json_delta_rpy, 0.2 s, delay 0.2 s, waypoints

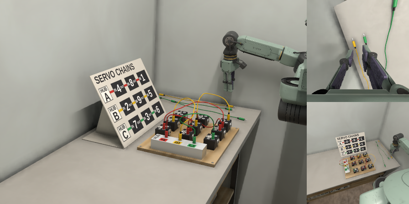R 561 -379 116, -5 -14 -99, 30 94 -15, 24. Base. Camera 175 1448 604, 38 -87 -30, -91 -41 3

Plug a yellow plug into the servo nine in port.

{"arm": {"position": {"x": -0.2, "y": -23.5, "z": -39.0}, "rotation": {"roll": -0.3, "pitch": -0.2, "yaw": 0.3}}, "base": {"forward": -0.4, "left": -0.4, "turn_left": 0.0}}
